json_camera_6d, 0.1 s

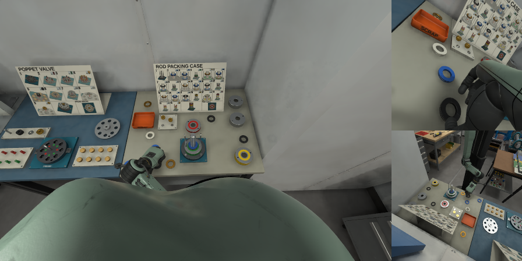R -214 170 895, 0 53 85, 31 -80 50, 34, tips 21 19 135, 21 94 137, 8 52 90, -13 48 80. Base. Head 34 58. Camera 880, 0 -53 -85
{"arm": {"position": [-0.214, 0.170, 0.895], "rotation": [-0.950, -0.262, 0.170, 0.312, -0.805, 0.505], "gripper": 0.034, "thumb": [0.021, 0.019, 0.135], "index": [0.021, 0.094, 0.137], "middle": [0.008, 0.052, 0.090], "ring": [-0.013, 0.048, 0.080]}, "base": [0.000, 0.000, 0.000], "head": [0.598, 1.010]}

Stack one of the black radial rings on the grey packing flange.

{"arm": {"position": [-0.214, 0.171, 0.898], "rotation": [-0.951, -0.261, 0.168, 0.310, -0.804, 0.507], "gripper": 0.035, "thumb": [0.021, 0.019, 0.135], "index": [0.021, 0.094, 0.137], "middle": [0.008, 0.052, 0.090], "ring": [-0.013, 0.048, 0.080]}, "base": [0.000, 0.000, 0.000], "head": [0.596, 1.010]}
